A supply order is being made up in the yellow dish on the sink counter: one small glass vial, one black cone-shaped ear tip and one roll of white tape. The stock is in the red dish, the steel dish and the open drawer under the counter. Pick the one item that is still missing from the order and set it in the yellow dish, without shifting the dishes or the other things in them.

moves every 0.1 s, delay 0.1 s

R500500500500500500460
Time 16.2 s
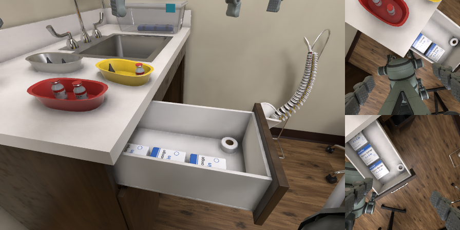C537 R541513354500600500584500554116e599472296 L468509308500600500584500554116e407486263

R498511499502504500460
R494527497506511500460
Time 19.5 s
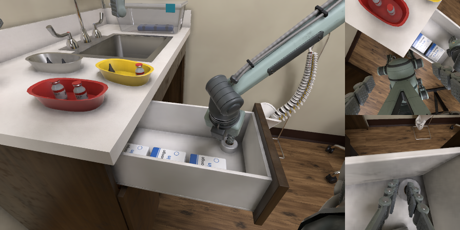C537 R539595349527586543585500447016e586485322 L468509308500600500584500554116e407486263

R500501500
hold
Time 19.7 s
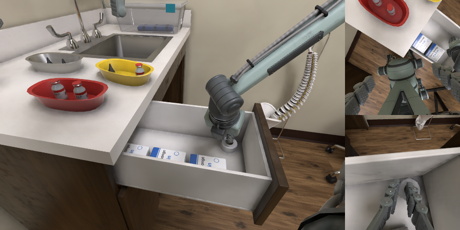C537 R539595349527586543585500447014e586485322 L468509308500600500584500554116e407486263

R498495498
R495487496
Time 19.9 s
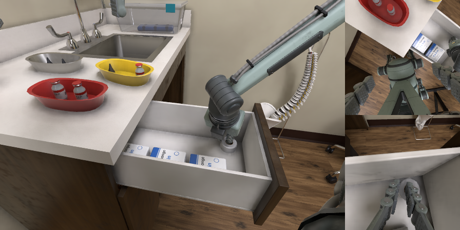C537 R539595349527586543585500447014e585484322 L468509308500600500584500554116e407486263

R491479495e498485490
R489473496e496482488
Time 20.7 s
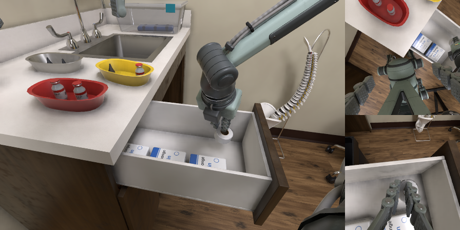C537 R533580346527587543585500447011e584475316 L468509308500600500584500554116e407486263

hold
R499507500
R498518501
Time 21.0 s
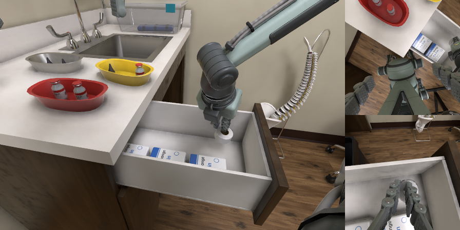C537 R533580346527587543585500447011e584476316 L468509308500600500584500554116e407486263

R498523502
R499522502
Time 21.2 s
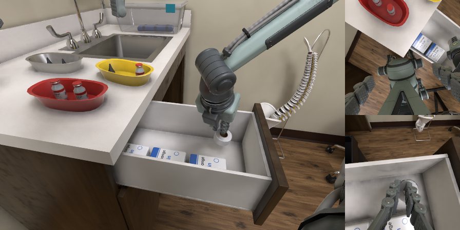C537 R533585347527586542585500447011e580478320 L468509308500600500584500554116e407486263

R499517501
R499513501
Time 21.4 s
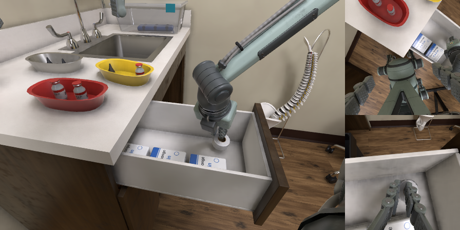C537 R532590347527586542585500447011e578480323 L468509308500600500584500554116e407486263

R499511501
R499510500500500500514e499509507
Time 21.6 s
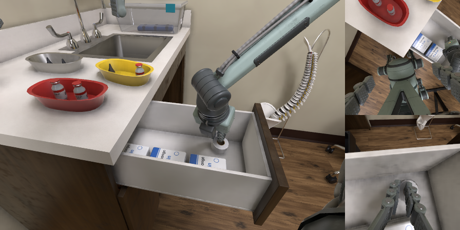C537 R532592347527586543585500447011e577481325 L468509308500600500584500554116e407486263

R499506500500500500511e502509505
hold
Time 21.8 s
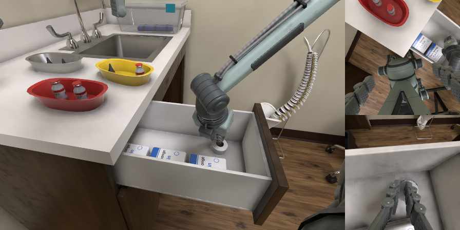C537 R532594348527586543585500447011e577483326 L468509308500600500584500554116e407486263

hold
hold
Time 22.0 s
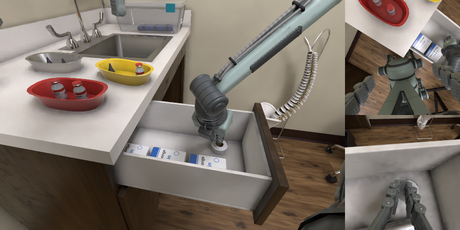C537 R532594347527586543585500447017e577483326 L468509308500600500584500554116e407486263

hold
hold
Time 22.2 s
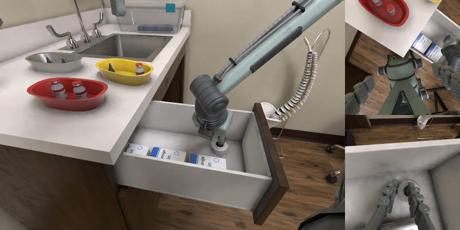C537 R532594347527586542585500447022e578483326 L468509308500600500584500554116e407486263

R500496499
R500490497498499501540
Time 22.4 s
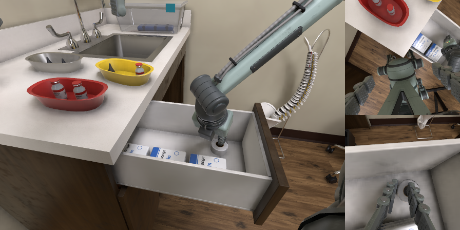C537 R532594347527587542585500447022e578483326 L468509308500600500584500554116e407486263

R501489497495497503540
R503494498492495504540
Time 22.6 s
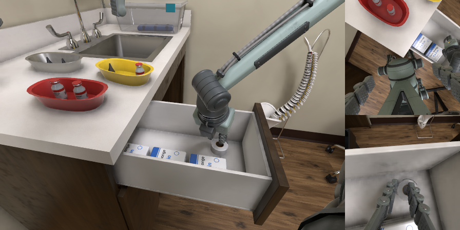C537 R532591346524589540586500449022e583482323 L468509308500600500584500554116e407486263

R504499499489494505540
R505500499488494506540
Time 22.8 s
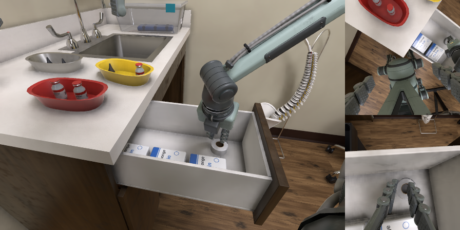C537 R533591346519592533588499453029e590485319 L468509308500600500584500554116e407486263

R504500499488494506540
R503501499489494505530
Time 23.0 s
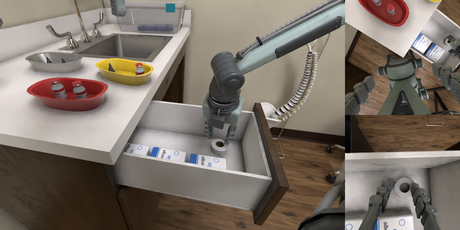C537 R534591346512596525590500457054e597488315 L468509308500600500584500554116e406486263

R503501500492495504500
R502500500494497503500
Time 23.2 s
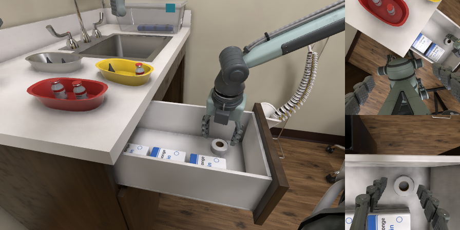C537 R535591346508598519592500461070e601490313 L468509308500600500584500554116e407486263

R501499500497498501500
R500500500499499500500
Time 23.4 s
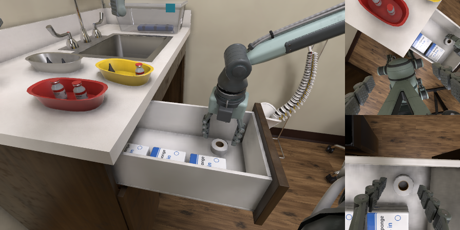C537 R535591346507598517593500463070e602491312 L468509308500600500584500554116e407486263

hold
R500500500
hold
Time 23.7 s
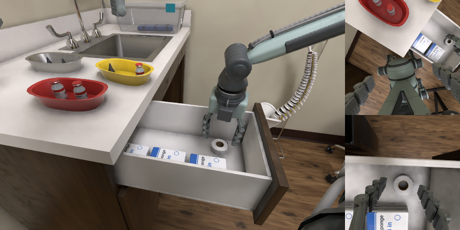C537 R535591346507598516593500463070e602491312 L468509308500600500584500554116e407486263

R500503499
R500509497
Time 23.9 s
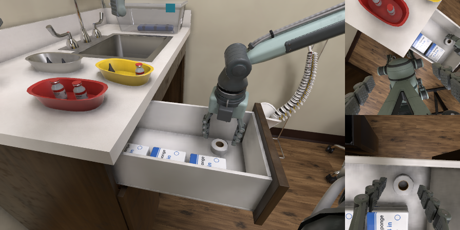C537 R535591346507598516593500463070e602491312 L468509308500600500584500554116e407486263

R501512496
R501512498
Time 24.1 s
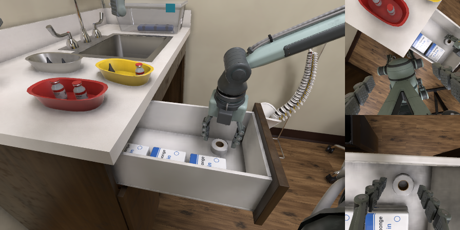C537 R535594345507598516593500463070e602493313 L468509308500600500584500554116e407486263

R500512499
R500510500
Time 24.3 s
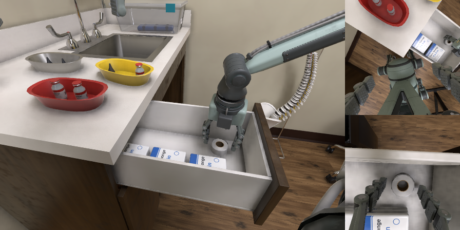C537 R535597345507598516593500463070e602494314 L468509308500600500584500554116e407486263

R500507499
hold
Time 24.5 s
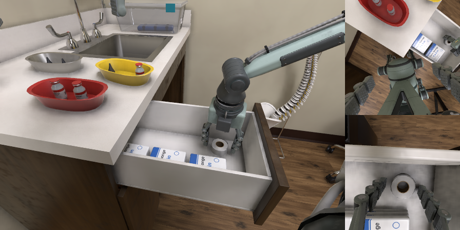C537 R535599344507598516593500463070e601495315 L468509308500600500584500554116e407486263

R500500500
R500500500500500500473
R500500500
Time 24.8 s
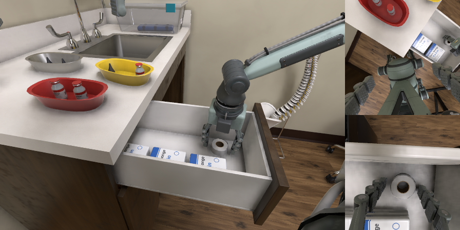C537 R535599344507598516593500463070e601495315 L468509308500600500584500554116e407486263

hold
hold
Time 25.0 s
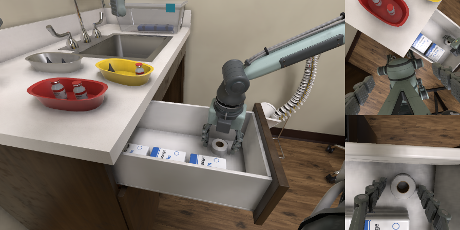C537 R535599344507598516593500463070e601495315 L468509308500600500584500554116e407486263

hold
hold
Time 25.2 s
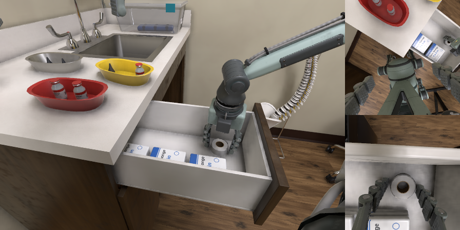C537 R535599344507598516593500463050e601495315 L468509308500600500584500554116e407486263

hold
hold
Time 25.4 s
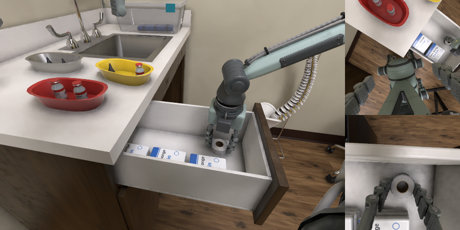C537 R535599344507598516593500463047e601495315 L468509308500600500584500554116e407486263

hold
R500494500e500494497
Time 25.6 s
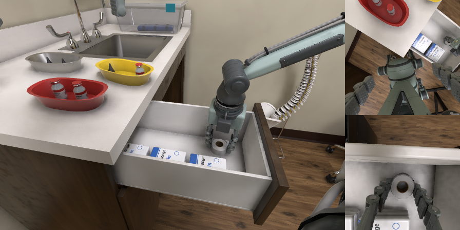C537 R535599344507598516593500463047e601495315 L468509308500600500584500554116e407486263

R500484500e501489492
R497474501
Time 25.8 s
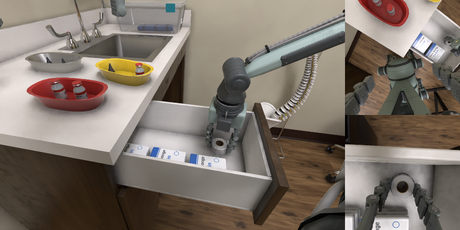C537 R535595344507598517593500463047e602493313 L468509308500600500584500554116e407486263

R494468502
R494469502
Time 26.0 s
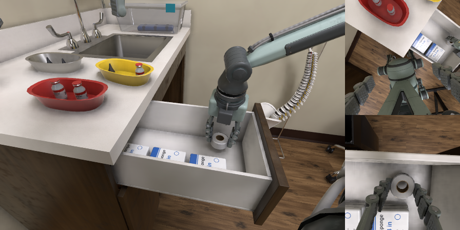C537 R534588345507598517593500463049e602490311 L468509308500600500584500554116e407486263

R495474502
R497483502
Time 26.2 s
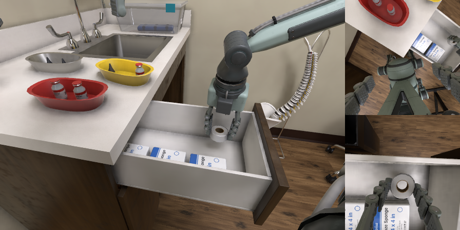C537 R532582345507598517593500463049e602487309 L468509308500600500584500554116e407486263

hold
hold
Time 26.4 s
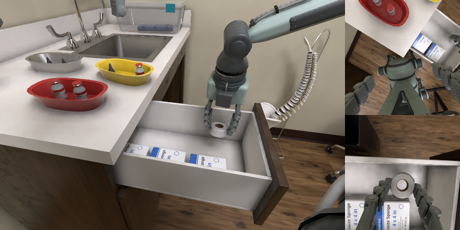C537 R532581345507598516593500463050e602487309 L468509308500600500584500554116e407486263

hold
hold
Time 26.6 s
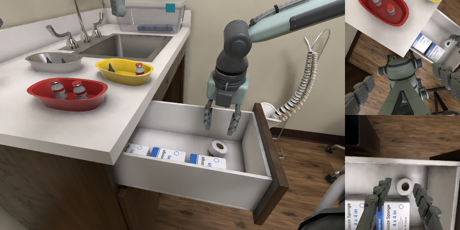C537 R532581345507598516593500463050e602487309 L468509308500600500584500554116e407486263

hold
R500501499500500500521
